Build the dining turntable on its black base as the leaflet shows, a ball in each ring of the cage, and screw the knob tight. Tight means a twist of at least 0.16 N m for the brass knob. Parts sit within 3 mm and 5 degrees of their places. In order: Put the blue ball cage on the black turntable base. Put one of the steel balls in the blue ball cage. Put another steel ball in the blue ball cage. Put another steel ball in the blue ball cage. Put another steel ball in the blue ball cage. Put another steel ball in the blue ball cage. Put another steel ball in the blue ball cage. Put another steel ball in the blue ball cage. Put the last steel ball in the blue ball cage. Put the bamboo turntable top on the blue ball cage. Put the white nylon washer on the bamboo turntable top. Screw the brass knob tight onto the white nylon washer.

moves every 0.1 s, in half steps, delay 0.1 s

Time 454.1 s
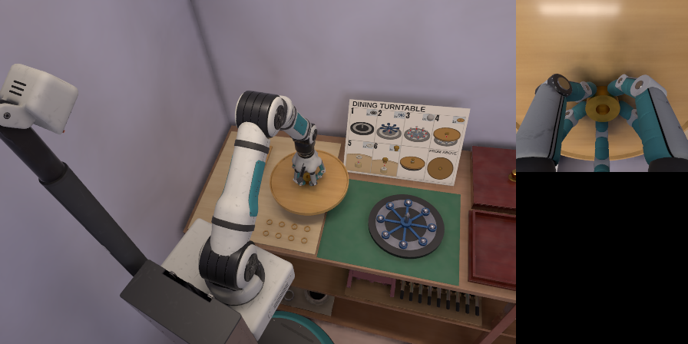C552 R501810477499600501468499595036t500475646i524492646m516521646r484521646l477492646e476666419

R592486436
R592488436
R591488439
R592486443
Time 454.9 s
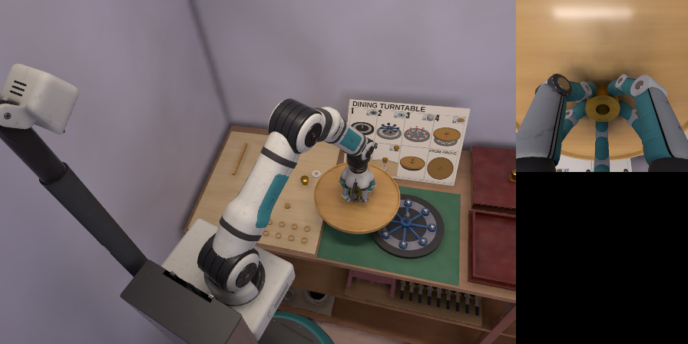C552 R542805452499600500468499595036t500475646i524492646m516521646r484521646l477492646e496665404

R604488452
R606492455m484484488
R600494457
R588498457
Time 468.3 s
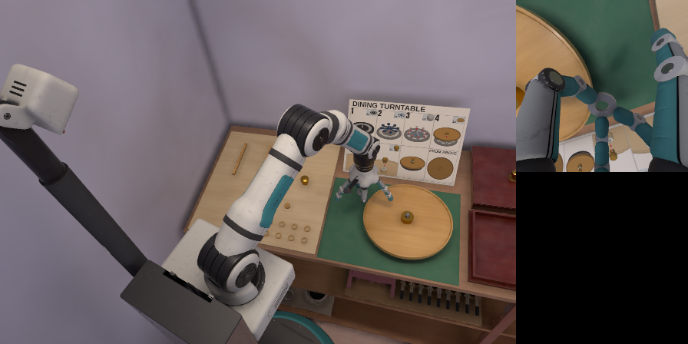C552 R550812455499600500511500599029t500476633i589471645m513518632r487517633l406469644e503674406

R590498444
R591496446
R588498448
R580500450
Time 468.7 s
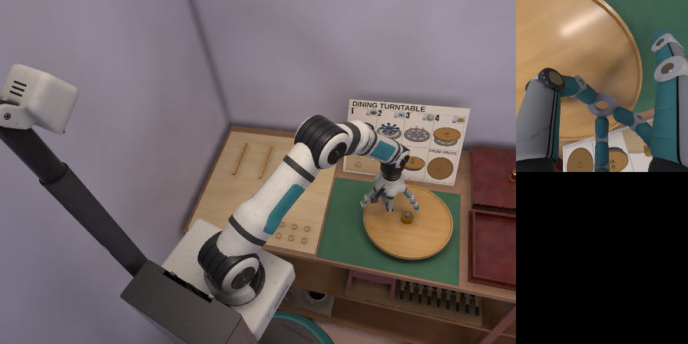C552 R570811444499600500511500599029t500476633i589471645m513518632r487517633l406469644e512679399

R557512459
R533520473
R512516486
hold
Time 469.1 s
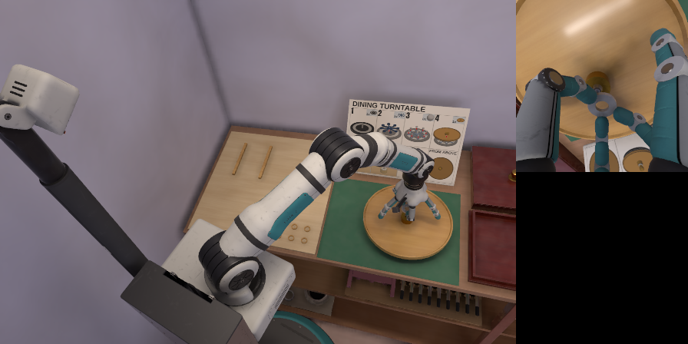C552 R581814437499600500511500599029t500476633i589471645m513518632r487517633l406469644e516683396

hold
hold
hold
hold
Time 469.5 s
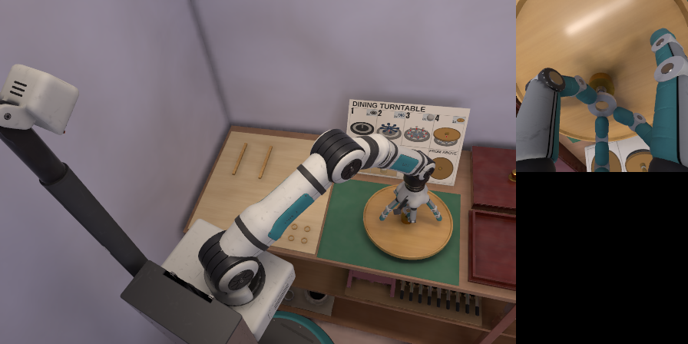C552 R581815436500600500511500599029t500476633i589471645m513518632r487517633l406469644e517684396

R497498502
hold
R497498499
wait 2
R500508496
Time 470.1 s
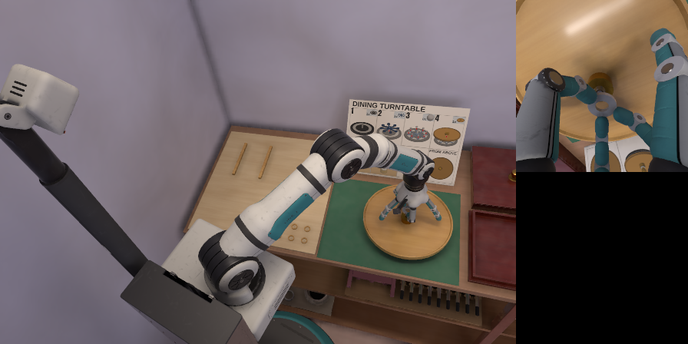C552 R581815436500600500511500599029t500476633i589471645m513518632r487517633l406469644e517684396

R499516494t500505497m498496498r503496497
R499520494
R500518496
R498518497
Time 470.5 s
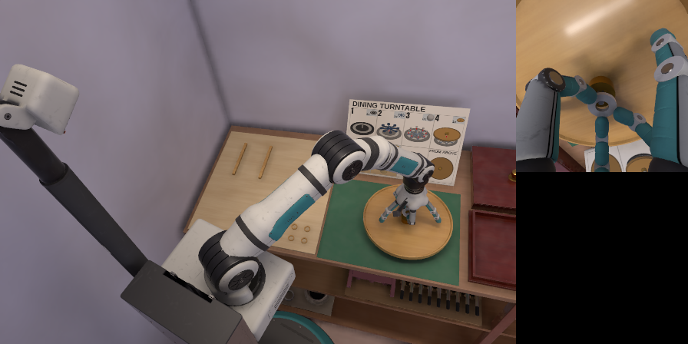C552 R581819435500600500511500599029t500477633i589471645m514518632r487517633l406469644e518686397

R499514498
R499510498
R499508498
hold
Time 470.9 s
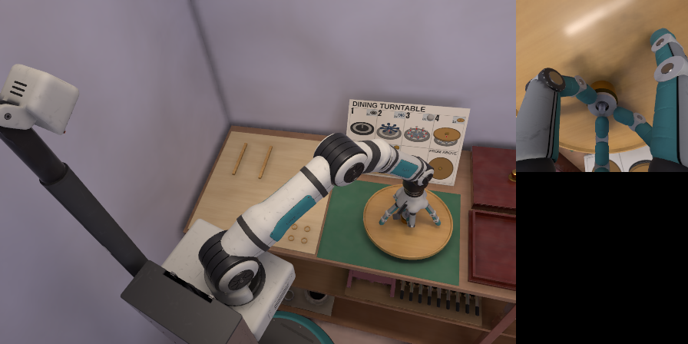C552 R581822435500600500511500599029t500477633i589471645m514518633r487517633l406469644e518688397

hold
hold
hold
hold
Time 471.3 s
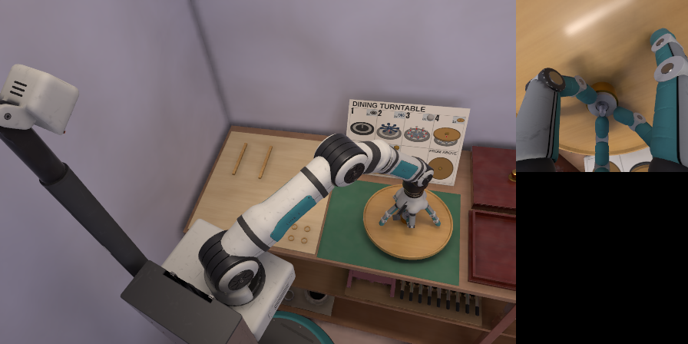C552 R581822435500600500511500599029t500476633i589471645m514518633r488517633l406469644e518689397

Rt500504498m498497499r502497498
R498498497t500501500m500499500r500499500
Rt500499500m500501500r500501500
Rm501501500r499501500
